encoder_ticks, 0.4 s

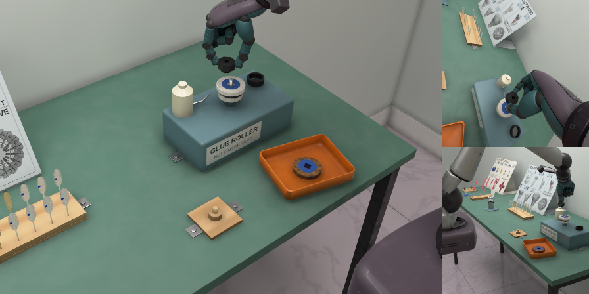R joints 16 33 20 90 30 38 -73, 602 82 191, 0 0 -100, 63 77 0, 16, tips 15 25 124, 15 67 125, 7 45 63, -10 43 56, -22 42 51. Torso joints 630. Camera -166 581 791, 63 -41 -66, -51 -86 4
2235,2423,2277,3076,2385,2482,1222,16,15,25,124,15,67,125,7,45,63,-10,43,56,-22,42,51,630

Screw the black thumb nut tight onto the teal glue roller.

2269,2473,2294,3050,2384,2496,1151,1,16,41,120,17,51,121,7,45,63,-10,43,56,-21,42,51,630
